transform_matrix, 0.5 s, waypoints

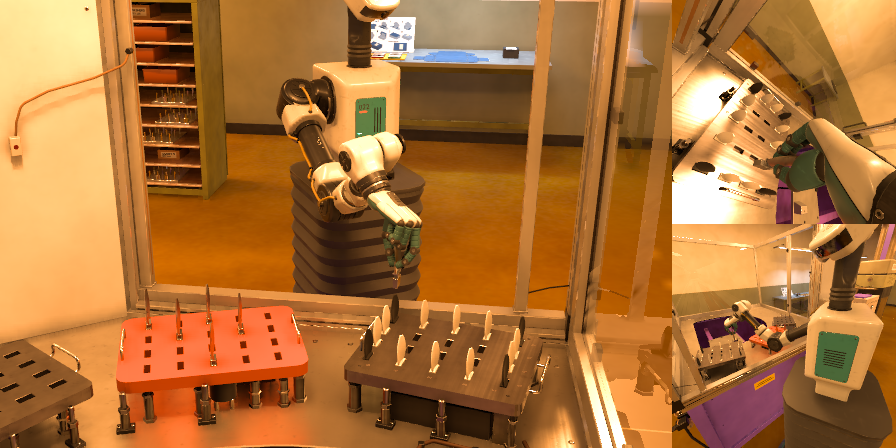R 653 -198 256, 20 -21 -96, 79 62 3, 2, tips 15 37 124, 23 53 126, 6 55 125, -10 42 56, -22 42 51. Base. Camera 1974 -845 879, -87 34 -35, 36 93 0
matrix: -0.582 0.788 0.203 0.653 0.760 0.615 -0.209 -0.198 -0.289 0.033 -0.957 0.256; gripper: 0.002; thumb: 0.015 0.037 0.124; index: 0.023 0.053 0.126; middle: 0.006 0.055 0.125; ring: -0.010 0.042 0.056; little: -0.022 0.042 0.051
base: 0.000 0.000 0.000

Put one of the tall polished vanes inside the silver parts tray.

matrix: -0.524 0.827 0.202 0.680 0.795 0.561 -0.230 -0.163 -0.304 0.040 -0.952 0.177; gripper: 0.000; thumb: 0.017 0.051 0.119; index: 0.022 0.045 0.123; middle: 0.006 0.049 0.122; little: -0.021 0.042 0.051
